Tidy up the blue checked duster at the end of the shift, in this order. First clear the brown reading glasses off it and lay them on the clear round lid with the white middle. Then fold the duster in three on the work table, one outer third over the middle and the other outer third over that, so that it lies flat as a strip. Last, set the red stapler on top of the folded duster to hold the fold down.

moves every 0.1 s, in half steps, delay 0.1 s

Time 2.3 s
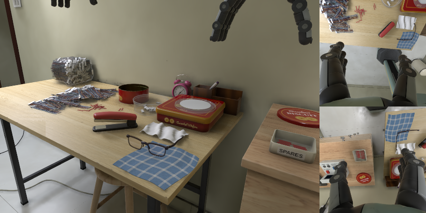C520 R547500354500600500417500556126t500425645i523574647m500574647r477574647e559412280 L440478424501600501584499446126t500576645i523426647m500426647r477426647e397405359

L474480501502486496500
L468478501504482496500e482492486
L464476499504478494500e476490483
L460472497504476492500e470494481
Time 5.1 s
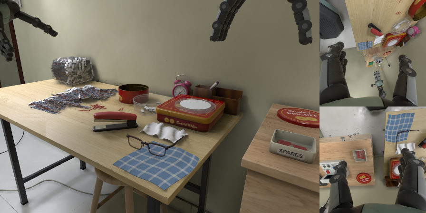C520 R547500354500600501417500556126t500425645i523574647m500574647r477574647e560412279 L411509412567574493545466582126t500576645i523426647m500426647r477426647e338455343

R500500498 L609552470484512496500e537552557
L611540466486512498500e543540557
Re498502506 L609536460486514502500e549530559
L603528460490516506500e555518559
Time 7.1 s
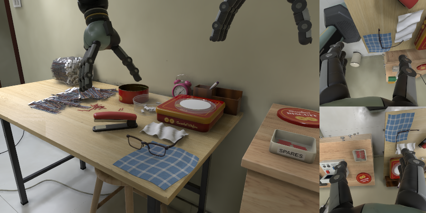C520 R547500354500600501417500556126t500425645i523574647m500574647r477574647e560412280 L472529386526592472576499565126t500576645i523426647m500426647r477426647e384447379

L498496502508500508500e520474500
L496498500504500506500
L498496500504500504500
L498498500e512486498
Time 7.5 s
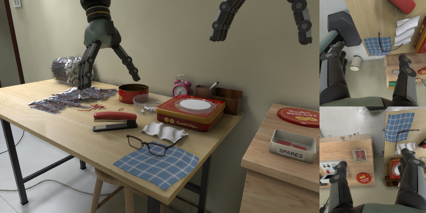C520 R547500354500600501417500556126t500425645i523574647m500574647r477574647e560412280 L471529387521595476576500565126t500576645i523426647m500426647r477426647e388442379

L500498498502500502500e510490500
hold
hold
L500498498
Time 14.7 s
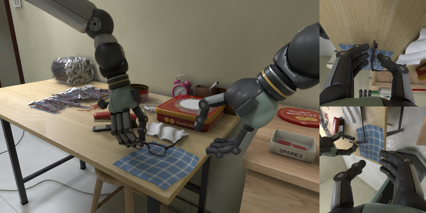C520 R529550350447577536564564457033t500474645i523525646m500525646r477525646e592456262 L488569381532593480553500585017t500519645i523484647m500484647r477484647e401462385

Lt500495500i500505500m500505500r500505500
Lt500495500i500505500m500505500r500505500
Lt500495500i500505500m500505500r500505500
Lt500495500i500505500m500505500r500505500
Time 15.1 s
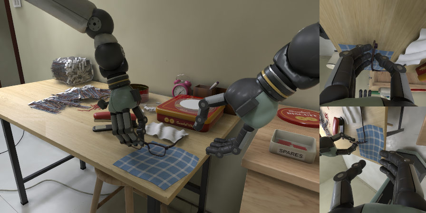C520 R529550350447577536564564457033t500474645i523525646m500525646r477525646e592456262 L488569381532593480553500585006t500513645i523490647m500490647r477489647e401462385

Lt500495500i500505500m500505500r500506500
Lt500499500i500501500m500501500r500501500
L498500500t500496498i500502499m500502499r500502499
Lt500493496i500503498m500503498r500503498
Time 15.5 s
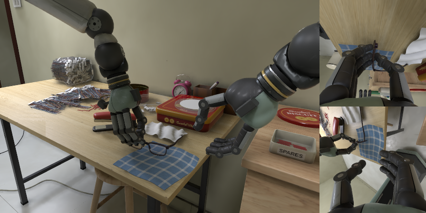C520 R529550350447577536564564457033t500474645i523525646m500525646r477525646e592456262 L488569381532593480553500585002t500511646i523492647m500492647r477492647e401462385

Lt500492496i500504498m500504498r500504498
L500498498m500504498
Lt500492497i500505498m500506498r500505498
hold
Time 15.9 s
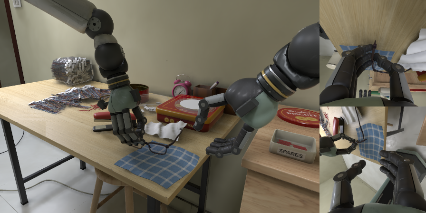C520 R529550350447577536564564457033t500474645i523525646m500525646r477525646e592456262 L488569381532593480553500585000t500510644i523493647m500492647r477493647e401463385

Lr500504498
hold
hold
L500496498
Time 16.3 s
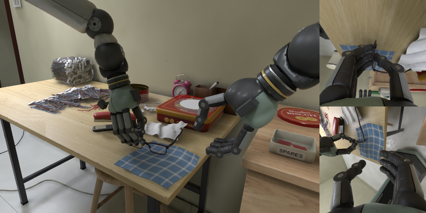C520 R529550350447577536564564457033t500474645i523525646m500525646r477525646e592456262 L488569381532593480553500585000t500510645i523494646m500493647r477494646e401462385

L500476500
L504454502498500500500
L510432510i500503499m500506497r500502500
L520422520500498500500
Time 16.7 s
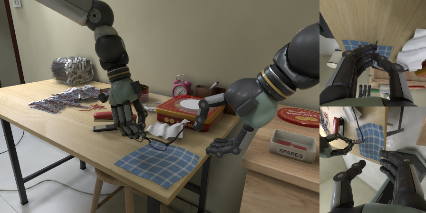C520 R529550350447577536564564457033t500474645i523525646m500525646r477525646e592456262 L489562382532593480553500585000t500509644i523495646m500492647r477495646e400460385

L535420535500490500500e524458497
L547432547500480500500m500509496r500502499
L551458551500470500500
L549482551500464500500
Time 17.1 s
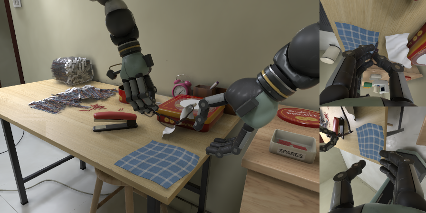C520 R529550350447577536564564457033t500474645i523525646m500525646r477525646e592456262 L497547391534593483544500590000t500508644i523495646m500491647r477497645e404452385

L547494549500462500500
L545498547502462500500
L545498547502462500500
L547498547502460500500
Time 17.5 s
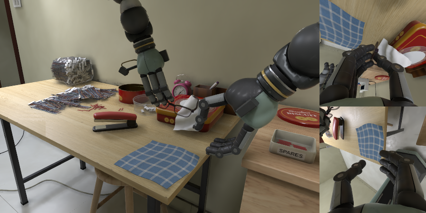C520 R529550350447577536564564457033t500474645i523525646m500525646r477525646e592456262 L507546402537593493517500599000t500508644i523495646m500491647r477497645e412454385

L545498545502462500500
L545496545502462500500
L545498545500462500500e556508495
L545498547500462498500i500501500m500510495e564506491
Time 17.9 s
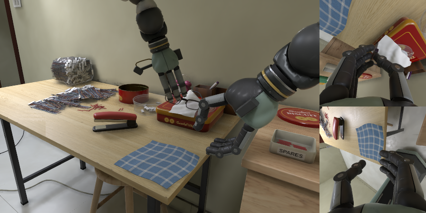C520 R529550350447577536564564457033t500474645i523525646m500525646r477525646e592456262 L517546413537593504488500599000t500508644i523495646m500491647r477497645e422456385

L545498547502462500500e564512489
L543500543502464500500e566518487
L539508537502472500500
L529520531502482500500
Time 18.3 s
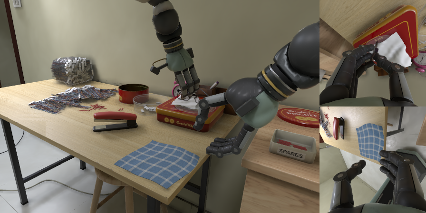C520 R529550350447577536564564457033t500474645i523525646m500525646r477525646e592455262 L527546423535593514462501592000t500508644i523495646m500491647r477497645e435458383

L516524518502492500500
L506524508
L500520502
L500516500
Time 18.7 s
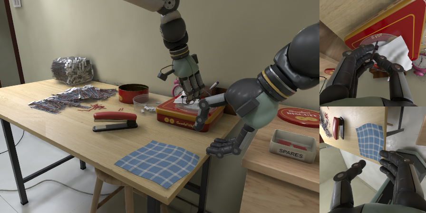C520 R529550350447577536564564457033t500474645i523525646m500525646r477525646e592456262 L531551427534593516456500590000t500508644i523495646m500491647r477498644e443462381

L500510498
Li500502499m500511496r500497502
L498502498
hold
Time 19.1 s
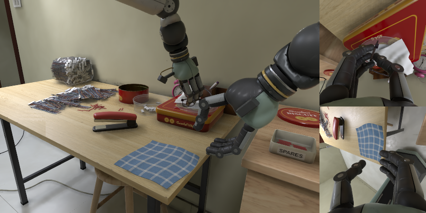C520 R529550350447577536564564457033t500474645i523525646m500525646r477525646e592455262 L531553427534593517457500590000t500508644i523495646m500491647r477500643e443464381

hold
L496486498
L494468496500502500500
L484452492500506500500
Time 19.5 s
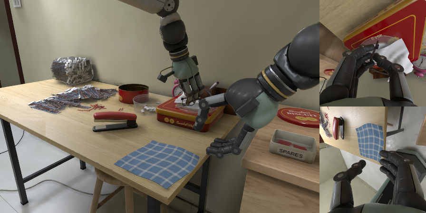C520 R529550350447577536563564457033t500474645i523525646m500525646r477525646e592456262 L531551427534593516457500590000t500508644i523495646m500491647r477498645e443463381

L472448487500512500500m500511495r500501500
L460444481500516500500
L453444477498520500500
L451446475498522500500
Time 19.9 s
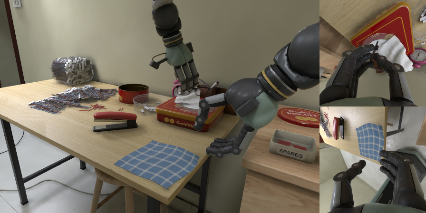C520 R529550350447577536564564457033t500474645i523525646m500525646r477525646e592455262 L524540424536593513466500594000t500508644i523495646m500491647r477499645e435456383

L449452475500522500500e448464503
L443456473500524500500
L441466471498526500500
L437478469498530500500
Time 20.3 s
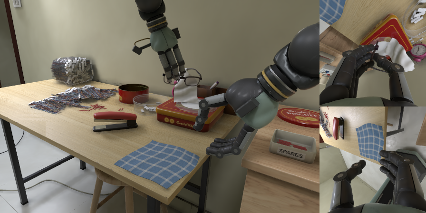C520 R529550350447577536564564457033t500474645i523525646m500525646r477525646e592456262 L513530418537593507483500599000t500508644i523495646m500491647r477499645e420449384

L433488467500530502500
L431492468500530502500
L431494466498532500500
L431496468498532500500
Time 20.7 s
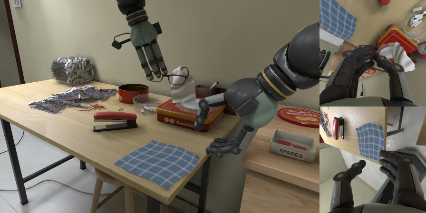C520 R529550350447577536564564457033t500474645i523525646m500525646r477525646e592456262 L499528411537593498506500600000t500508644i523495646m500492647r477499645e406446384

L433496467500530500500i500501500r500499500
L435500467500530500500
L437504469498530500500e458496489
L441510473498528502500
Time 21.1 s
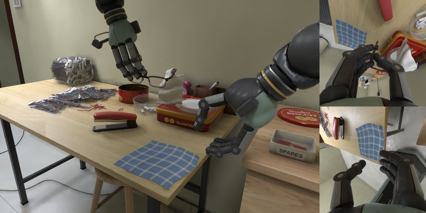C520 R529550350447577536564564457033t500474645i523525646m500525646r477525646e592456262 L484528404536593489529500596000t500508644i523495646m500491647r477498645e392446382

L449514475500524502500
L453522477500522500500
L456526479500522500500
L462524483500518500500
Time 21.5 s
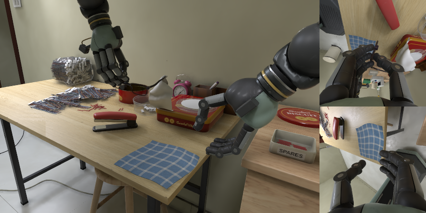C520 R529550350447577536564564457033t500474645i523525646m500525646r477525646e592456262 L473532399533593483546500589000t500508644i523495646m500491647r477498645e384447379

R500498498 L472520487500514500500
L486510492500508500500
L496502496
hold
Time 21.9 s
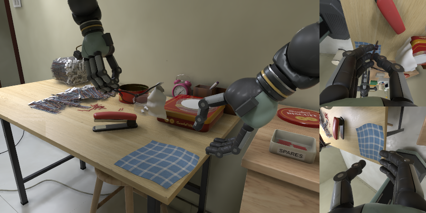C520 R529550350447577536564564457033t500474645i523525646m500525646r477525646e592456262 L468536397532593480553500585000t500508644i523495646m500491647r477498645e380449378

hold
hold
hold
hold
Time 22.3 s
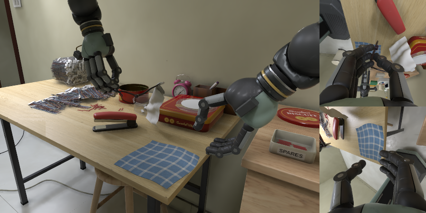C520 R529550350447577536564564457033t500474645i523525646m500525646r477525646e592456262 L468536397532593480553500585000t500508644i523495646m500491647r477498645e380449378

hold
hold
hold
hold
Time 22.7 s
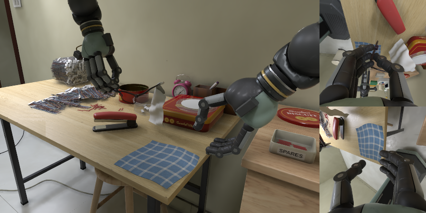C520 R529550350447577536564564457033t500474645i523525646m500525646r477525646e592456262 L468536397532593480553500585000t500508644i523495646m500491647r477498645e380449378

hold
Lt500495498i500501500
hold
hold
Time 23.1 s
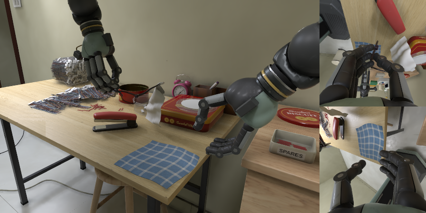C520 R529550350447577536564564457033t500474645i523525646m500525646r477525646e592456262 L468536397532593480553500585000t500508644i523495647m500492647r477498645e380449378

hold
hold
hold
hold
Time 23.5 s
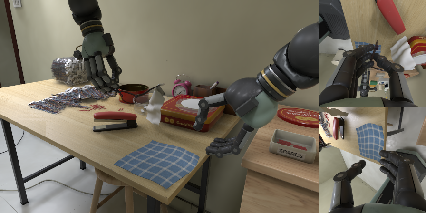C520 R529550350447577536564564457033t500474645i523525646m500525646r477525646e592456262 L468536397532593480553500585000t500509644i523495647m500492647r477498645e380449378

hold
hold
hold
hold
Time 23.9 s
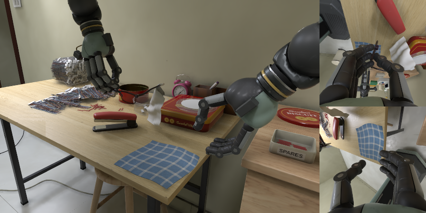C520 R529550350447577536564564457033t500474645i523525646m500525646r477525646e592456262 L468536397532593480553500585000t500509644i523495647m500492647r477498645e380449378

hold
hold
hold
hold
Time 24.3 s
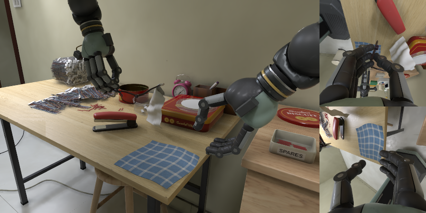C520 R529550350447577536564564457033t500474645i523525646m500525646r477525646e592456262 L468536397532593480553500585000t500509644i523495647m500492647r477498645e380449378

hold
hold
hold
hold
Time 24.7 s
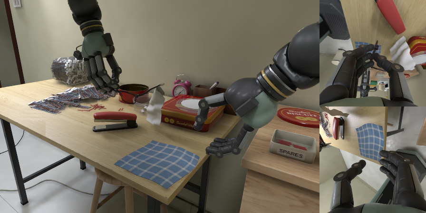C520 R529550350447577536564564457033t500474645i523525646m500525646r477525646e592456262 L468536397532593480553500585000t500509644i523495647m500492647r477498645e380449378

L498498506500508500500
L496500516500516500500
L497502528500524500500
L497504536500532500500
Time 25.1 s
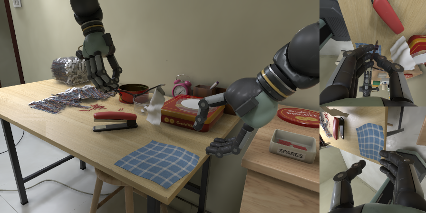C520 R529550350447577536564564457033t500474645i523525646m500525646r477525646e592456262 L468536400530593478560500580000t500509644i523495647m500492647r477498645e382449379

L497504538500536500500
L497504538500538500500e566498517
L495504540500538502500
L495504540500536502500
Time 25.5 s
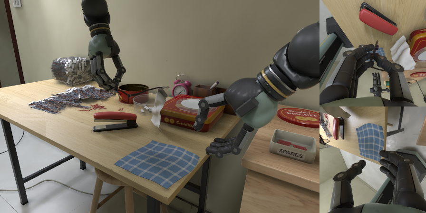C520 R529550350447577536564564457033t500474645i523525646m500525646r477525646e592456262 L467537409523593470579500561000t500509644i523495647m500492647r477498645e394447382

L497504540502536500500
L495504538502538500500
L495504538500538500500
L497504540500536500500
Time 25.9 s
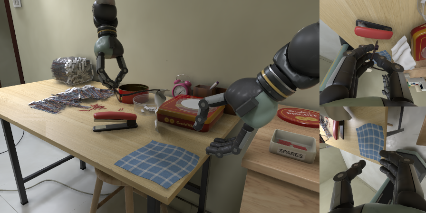C520 R529550350447577536564564457033t500474645i523525646m500525646r477525646e592456262 L466539418513593465593501537000t500509644i523495647m500492647r477498645e410445384

L499506534502532500500
L501508524502526500500e582536494
L510518502e544542501
L518530480500498500500
